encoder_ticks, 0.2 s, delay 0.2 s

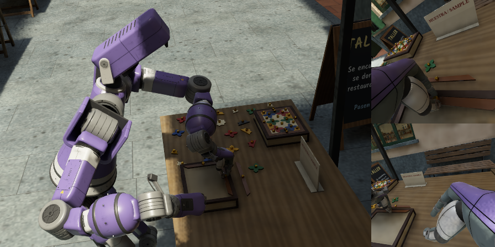R joints 162 125 -129 116 -70 70 -172, 335 -346 212, -5 71 -70, 100 6 0, 15, tips 15 26 124, 15 68 125, 6 44 74, -10 40 66. L joints 96 7 -101 99 48 -108 135, 441 -23 67, 0 0 -100, -74 -67 0, 1, tips 15 -35 124, 16 -57 125, 7 -45 63, -10 -43 56. Torso joints 475. Base. Camera 438 -1413 1135, -8 85 -51, 100 4 -9
3895,3474,577,3364,1251,2843,91,15,15,26,124,15,68,125,6,44,74,-10,40,66,3136,2126,902,3176,2592,823,3586,1,15,-35,124,16,-57,125,7,-45,63,-10,-43,56,475,0,0,2048

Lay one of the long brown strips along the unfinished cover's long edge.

3895,3473,577,3364,1252,2843,91,14,15,26,124,15,68,125,6,44,74,-10,40,65,3134,2127,899,3177,2587,828,3582,0,16,-44,121,17,-49,122,7,-45,63,-10,-43,56,475,0,0,2048
